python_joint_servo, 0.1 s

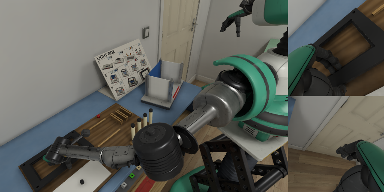R joints -1 116 23 116 100 -64 37, 446 -305 1252, 0 0 -100, 100 0 0, 96, tips 15 -12 123, 21 106 124, 4 106 125, -13 107 122, -28 104 102. L joints 103 107 -123 68 114 -36 -30, 274 744 918, -4 -2 -100, -93 -36 5, 29, tips 15 -25 124, 24 -70 126, 6 -70 126, -10 -43 56, -22 -42 51. Torso joints 345. Base. Camera -214 637 1554, 70 -38 -60, -48 -88 -1
right.servo_j([-0.020, 2.023, 0.409, 2.022, 1.752, -1.124, 0.652])
right.gripper.move(0.096)
right.move_thumb(0.015, -0.012, 0.123)
right.move_index(0.021, 0.106, 0.124)
right.move_middle(0.004, 0.106, 0.125)
right.move_ring(-0.013, 0.107, 0.122)
right.move_little(-0.028, 0.104, 0.102)
left.servo_j([1.799, 1.869, -2.154, 1.185, 1.984, -0.626, -0.519])
left.gripper.move(0.029)
left.move_thumb(0.015, -0.025, 0.124)
left.move_index(0.024, -0.070, 0.126)
left.move_middle(0.006, -0.070, 0.126)
left.move_ring(-0.010, -0.043, 0.056)
left.move_little(-0.022, -0.042, 0.051)
torso.move(0.345)
base.move(0.000, 0.000, 0.000)

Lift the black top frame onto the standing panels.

right.servo_j([-0.018, 2.021, 0.408, 2.022, 1.751, -1.125, 0.651])
left.servo_j([1.798, 1.875, -2.149, 1.191, 1.980, -0.623, -0.519])
left.gripper.move(0.014)
left.move_thumb(0.017, -0.048, 0.118)
left.move_index(0.022, -0.057, 0.123)
left.move_middle(0.005, -0.056, 0.121)
left.move_ring(-0.011, -0.042, 0.056)
left.move_little(-0.021, -0.042, 0.051)
